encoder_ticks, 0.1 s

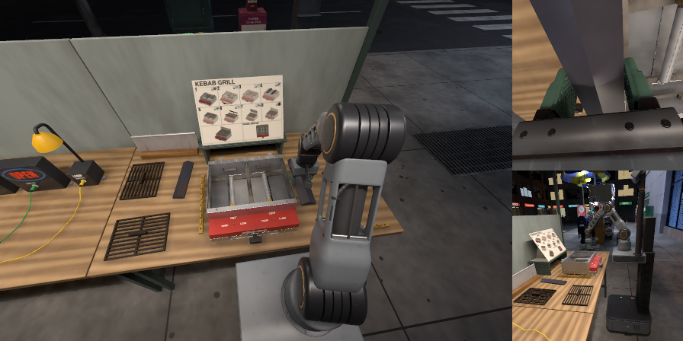R joints 13 27 114 -1 39 -11, 464 -94 179, 0 -1 -100, 2 100 -1, 56. Torso joints 579. Base. Head -8 50. Camera 16 156 802, 64 -9 -77, -14 -99 0
2195,2355,3344,2042,2493,1918,56,579,0,0,2048,1955,2617

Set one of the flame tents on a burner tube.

2148,2363,3324,2044,2505,1963,46,579,0,0,2048,1956,2617
